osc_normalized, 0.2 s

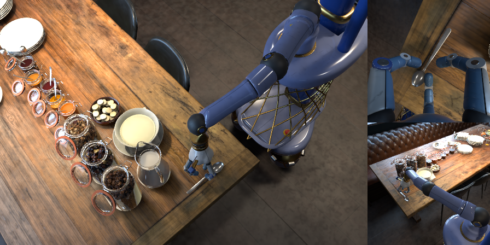R 738 157 822, 19 30 -94, 1 -95 -30, 30, tips 0 -24 132, 20 12 133, -20 11 132. Camera 1063 543 2139, -27 -40 -87, -77 64 -6

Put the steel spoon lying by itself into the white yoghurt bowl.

[0.015, 0.004, -0.131, 0.000, 0.000, 0.000, 0.57, 0.000, 0.000, 0.000, 0.000, 0.000, 0.000, 0.000, 0.000, 0.000]
